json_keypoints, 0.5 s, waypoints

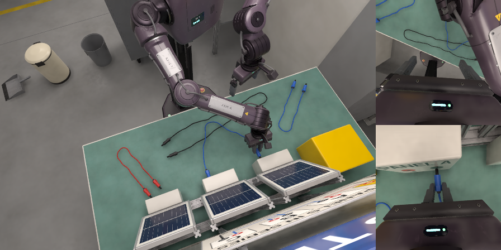R 643 -105 57, 33 -13 -94, -36 -93 0, 18. L 440 -61 350, 0 0 -100, 0 -100 0, 110. Base. Camera 689 -499 1092, -32 20 -92, 64 76 -6
{"right": {"points": [603.6, -89.5, 169.7, 649.9, -87.0, 57.4, 636.2, -122.5, 57.4]}, "left": {"points": [440.1, -60.8, 469.6, 439.9, -125.6, 349.5, 439.9, 4.4, 349.7]}, "base": [0.0, 0.0, 0.000]}

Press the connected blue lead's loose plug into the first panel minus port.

{"right": {"points": [615.5, -95.2, 171.2, 659.9, -101.3, 59.4, 652.7, -120.1, 59.3]}, "left": {"points": [439.9, -61.0, 469.9, 439.8, -125.9, 349.8, 439.8, 4.1, 349.9]}}
